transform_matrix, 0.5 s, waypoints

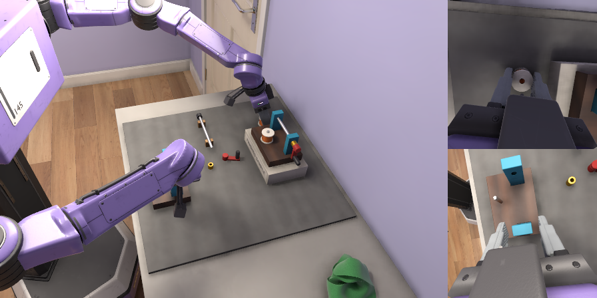R 494 -105 88, -19 46 -87, 93 37 0, 53. L 725 224 39, 33 9 -94, 26 -97 0, 34. Base. Camera 635 -656 790, -3 69 -72, 100 8 3
right matrix: -0.319 0.929 -0.186 0.494 0.806 0.370 0.463 -0.105 0.499 -0.003 -0.867 0.088; gripper: 0.053
left matrix: 0.908 0.257 0.332 0.725 0.242 -0.966 0.088 0.224 0.343 0.000 -0.939 0.039; gripper: 0.034
base: 0.000 0.000 0.000

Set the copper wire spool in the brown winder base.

right matrix: -0.320 0.929 -0.185 0.493 0.806 0.370 0.462 -0.114 0.498 -0.001 -0.867 0.146
left matrix: 0.906 0.265 0.330 0.703 0.249 -0.964 0.091 0.203 0.343 0.000 -0.940 0.076; gripper: 0.027
